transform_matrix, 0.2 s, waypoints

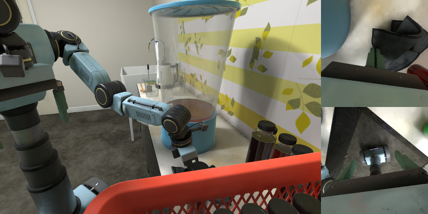R 411 -80 1060, 0 0 -100, 0 -100 0, 110. L 622 247 797, 17 20 -97, 70 -71 -3, 4. Camera 792 -176 1224, -52 76 -40, 83 55 -3
right matrix: 1.000 0.000 0.000 0.411 0.000 -1.000 0.000 -0.080 0.000 0.000 -1.000 1.060; gripper: 0.110
left matrix: 0.690 0.704 0.166 0.622 0.676 -0.710 0.200 0.247 0.259 -0.026 -0.966 0.797; gripper: 0.004

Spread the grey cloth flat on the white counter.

right matrix: 1.000 0.000 0.000 0.411 0.000 -1.000 0.000 -0.079 0.000 0.000 -1.000 1.060
left matrix: 0.690 0.704 0.166 0.621 0.676 -0.710 0.200 0.248 0.259 -0.026 -0.966 0.796; gripper: 0.000
